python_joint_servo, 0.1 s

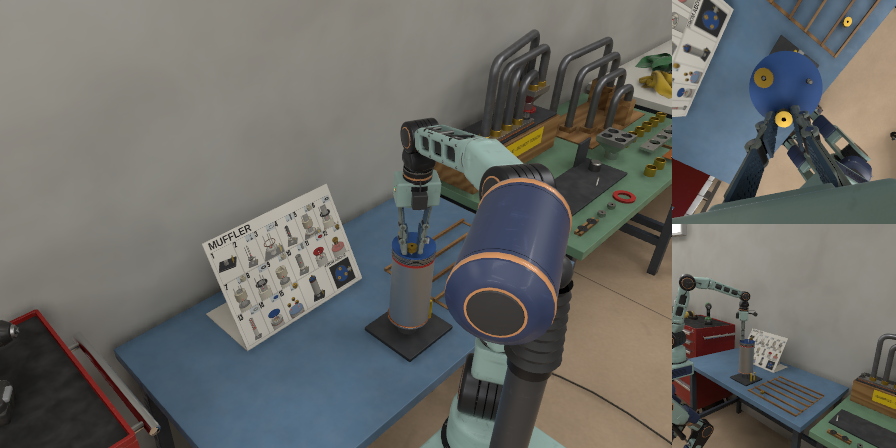R joints 61 9 36 98 -6 74 -165, 400 -213 313, 0 -1 -100, -64 -77 1, 23. Torso joints 277. Base. Camera -304 685 1144, 60 -56 -57, -68 -73 0
arm.servo_j([1.073, 0.155, 0.623, 1.716, -0.100, 1.299, -2.879])
arm.gripper.move(0.023)
torso.move(0.277)
base.move(0.000, 0.000, 0.000)

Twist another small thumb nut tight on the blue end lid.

arm.servo_j([1.064, 0.146, 0.610, 1.725, -0.091, 1.289, -2.781])
arm.gripper.move(0.013)
